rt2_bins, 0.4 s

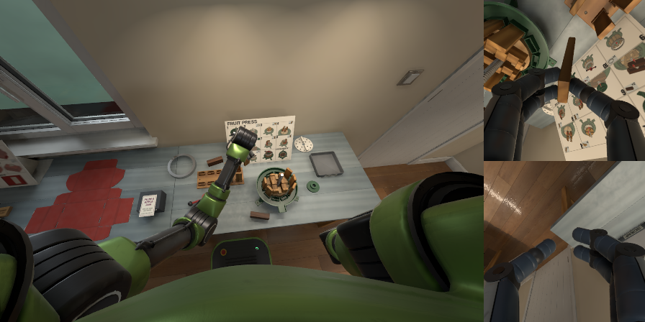R 150 -701 313, 14 -11 -98, 64 77 0, 19, tips 0 -19 145, 12 18 146, -12 18 146. L 544 -79 265, 6 -27 -96, 85 52 -9, 6, tips 0 12 144, 12 -11 146, -12 -11 146. Base. Head -6 59. Camera 101 -10 950, 51 -5 -86, -10 -99 0

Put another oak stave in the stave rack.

0 128 128 128 128 128 128 216 128 128 128 128 128 128 128 128 128 121 189 135 130 128 74 255 128 128 128 128 128 128 128 128 128 128 128 128 128 128
